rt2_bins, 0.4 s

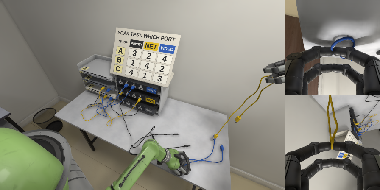R 660 -211 1295, 38 66 -64, -87 50 0, 0, tips 18 -8 131, 18 7 131, -18 5 131, -18 -5 131. L 430 -75 824, 27 -74 -62, 94 34 0, 0, tips 19 7 130, 18 -4 130, -18 -5 131, -18 5 131. Base. Head 25 41. Camera 110 34 1540, 68 32 -66, 42 -91 0

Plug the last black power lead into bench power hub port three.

0 128 128 128 128 128 128 255 128 128 128 128 128 128 128 128 128 128 128 128 128 128 128 128 128 128 255 128 128 128 128 128 128 128 128 128 128 128 128 128 128 128 128 128
